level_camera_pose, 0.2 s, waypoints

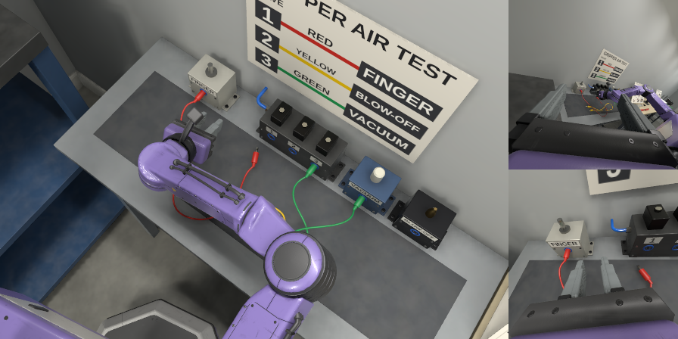R -103 920 489, 36 56 74, 90 0 -44, 30. L -633 644 420, 93 7 37, 37 -30 -88, 94. Camera 1010, 0 93 38, 100 0 0
R474730372536556574590500456030 L342661355593507537537470412094

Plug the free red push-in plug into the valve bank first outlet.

R485731359527557578595500468030
